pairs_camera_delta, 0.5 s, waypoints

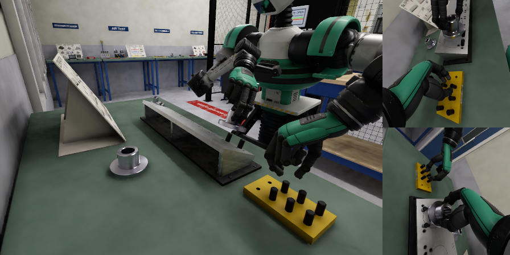R 119 -31 540, -36 92 14, 2 16 -99, 36, tips 16 20 124, 24 71 125, 6 71 126, -10 43 56, -22 42 51. L 202 87 413, -2 92 38, 92 17 -37, 20, tips 15 -30 125, 24 -64 125, 6 -64 125, -10 -41 66, -21 -39 59. Base. Camera 307, 1 -92 -38

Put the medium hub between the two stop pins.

R: position x=-18 y=+35 z=+4 rotation rx=-0.2 ry=+0.1 rz=-0.1 grip=-15 thumb thumb_x=+1 thumb_y=+29 thumb_z=-9 index index_x=-2 index_y=-16 index_z=-4 middle middle_x=+0 middle_y=-13 middle_z=-5 ring ring_x=+0 ring_y=+0 ring_z=+0 little little_x=+1 little_y=-1 little_z=+0 | L: position x=+0 y=+0 z=+1 grip=+1 thumb thumb_x=+0 thumb_y=+0 thumb_z=+0 index index_x=+0 index_y=+0 index_z=+0 little little_x=+0 little_y=+0 little_z=+0 | base forward=+0 left=-1 turn_left=+0.0
